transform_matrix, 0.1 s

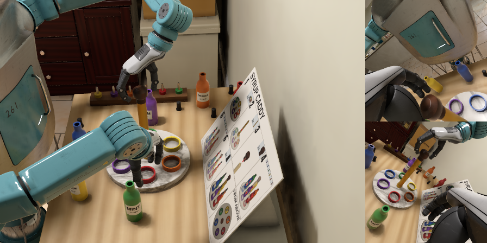R 510 -145 247, 0 0 -100, 11 99 0, 59, tips 15 10 124, 21 84 125, 4 84 125. L 416 119 259, 0 0 -100, 74 67 0, 62, tips 15 -8 125, 24 -85 126, 7 -86 125. Base. Camera 789 -874 1026, -20 74 -64, 97 23 -4
right matrix: -0.994 0.113 -0.001 0.510 0.113 0.994 0.001 -0.145 0.001 0.001 -1.000 0.247; gripper: 0.059; thumb: 0.015 0.010 0.124; index: 0.021 0.084 0.125; middle: 0.004 0.084 0.125
left matrix: -0.673 0.740 0.000 0.416 0.740 0.673 0.000 0.119 0.000 0.000 -1.000 0.259; gripper: 0.062; thumb: 0.015 -0.008 0.125; index: 0.024 -0.085 0.126; middle: 0.007 -0.086 0.125
base: 0.000 0.000 0.000

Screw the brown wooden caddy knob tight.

right matrix: -0.994 0.113 -0.001 0.510 0.113 0.994 0.001 -0.146 0.001 0.001 -1.000 0.247; gripper: 0.060
left matrix: -0.735 0.678 0.000 0.416 0.678 0.735 0.000 0.118 0.000 0.000 -1.000 0.258; gripper: 0.063; index: 0.024 -0.086 0.126
